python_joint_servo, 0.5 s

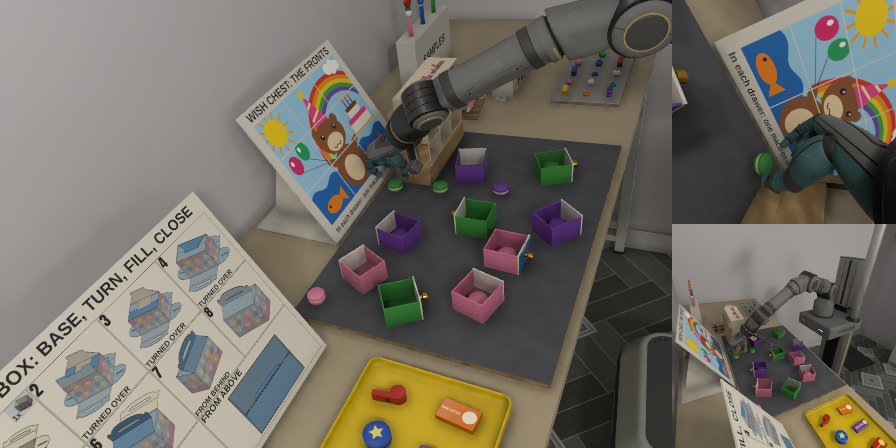R joints -20 64 -10 52 -32 39 36, 685 86 52, -3 -34 -94, 100 -7 -1, 26, tips 13 13 105, 13 66 105, 5 36 62. Torso joints 530. Base. Camera 311 948 677, 41 -68 -61, -91 -38 -19
arm.servo_j([-0.353, 1.114, -0.177, 0.913, -0.559, 0.675, 0.627])
arm.gripper.move(0.026)
arm.move_thumb(0.013, 0.013, 0.105)
arm.move_index(0.013, 0.066, 0.105)
arm.move_middle(0.005, 0.036, 0.062)
torso.move(0.530)
base.move(0.000, 0.000, 0.000)

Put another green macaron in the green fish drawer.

arm.servo_j([-0.354, 1.151, -0.204, 0.945, -0.573, 0.605, 0.671])
arm.move_thumb(0.012, 0.012, 0.105)
